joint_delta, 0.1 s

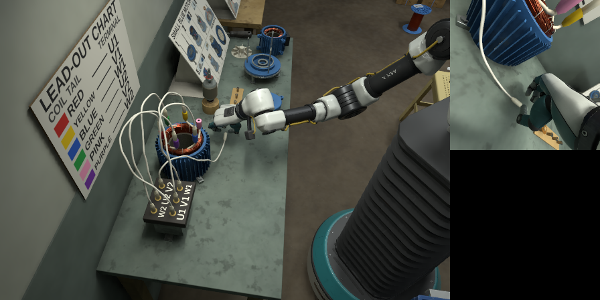R joints 19 27 84 -7 -75 29, 496 -509 27, -13 -24 -96, 81 -58 3, 12, tips 17 28 106, 17 66 108, 6 44 74, -10 41 66, -21 39 59. Torso joints 337. Base. Camera 888 214 911, -31 -56 -77, -88 48 0

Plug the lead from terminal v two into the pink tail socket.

R495491472489532508501t500500500i500500500m500500500r500500499l500500500 B500500500
